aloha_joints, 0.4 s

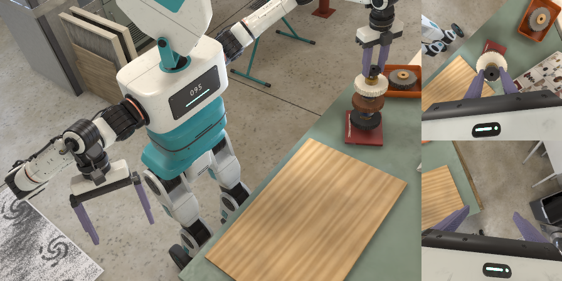R joints 145 81 -101 112 98 -115 54, 367 -443 340, 31 -14 -94, -42 -91 0, 128. L joints 140 56 -133 70 114 -100 161, 474 477 279, 0 0 -100, 43 90 0, 43. Torso joints 381. Camera 982 -548 1166, -57 39 -72, 68 72 -15
[2.445, 0.980, -2.320, 1.229, 1.982, -1.741, 2.808, 0.33, 2.536, 1.409, -1.769, 1.957, 1.710, -2.014, 0.946, 1.00, 0.381]

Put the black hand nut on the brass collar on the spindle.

[2.435, 0.984, -2.320, 1.231, 1.979, -1.731, 2.807, 0.26, 2.536, 1.408, -1.769, 1.956, 1.710, -2.013, 0.946, 1.00, 0.381]
